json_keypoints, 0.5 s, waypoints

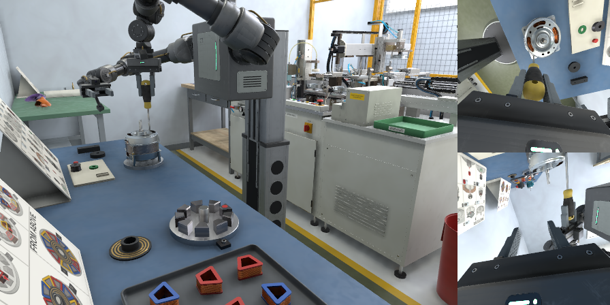R 505 -152 240, -17 98 -6, -98 -17 0, 55. L 363 -30 248, 0 0 -100, 90 -43 0, 32. Base. Camera 596 1175 390, -40 -87 -30, -91 42 -1
{"right": {"points": [526.1, -269.9, 247.3, 542.5, -145.5, 239.7, 468.3, -158.5, 239.8]}, "left": {"points": [362.9, -30.8, 368.0, 387.2, -41.6, 248.1, 339.8, -19.2, 247.9]}, "base": [0.0, 0.0, 0.000]}

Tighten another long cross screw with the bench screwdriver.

{"right": {"points": [526.4, -269.9, 247.0, 542.7, -145.5, 239.4, 468.5, -158.5, 239.4]}, "left": {"points": [363.3, -31.0, 365.8, 363.6, -40.6, 245.8, 363.2, -20.4, 245.9]}}
